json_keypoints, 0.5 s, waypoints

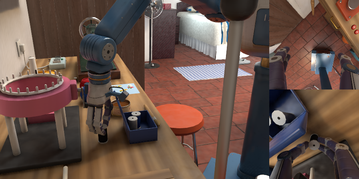R 636 -389 52, -4 -6 -100, 98 21 -5, 21, tips 0 -21 145, 12 18 146, -12 17 147. L 659 225 204, 0 0 -100, 0 -100 0, 126, tips 0 75 145, 12 -74 147, -12 -74 147. Camera 1126 38 424, -78 -50 -37, -53 85 -2
{"right": {"points": [640.1, -382.1, 171.3, 615.4, -393.5, 52.6, 655.7, -385.0, 50.6], "thumb": [0.0, -21.3, 145.4], "index": [11.5, 17.5, 146.3], "middle": [-11.5, 16.8, 146.7]}, "left": {"points": [659.6, 224.8, 323.6, 659.1, 151.7, 203.6, 659.1, 297.8, 203.6], "thumb": [0.0, 75.2, 145.4], "index": [11.5, -74.1, 146.5], "middle": [-11.5, -74.1, 146.5]}}

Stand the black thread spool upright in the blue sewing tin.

{"right": {"points": [641.7, -381.0, 188.3, 624.2, -390.9, 69.3, 650.0, -385.4, 67.9], "thumb": [0.0, -15.8, 143.7], "index": [11.5, 14.4, 145.5], "middle": [-11.5, 11.0, 144.8]}, "left": {"points": [659.7, 224.8, 323.6, 659.5, 151.7, 203.6, 659.5, 297.8, 203.6]}}
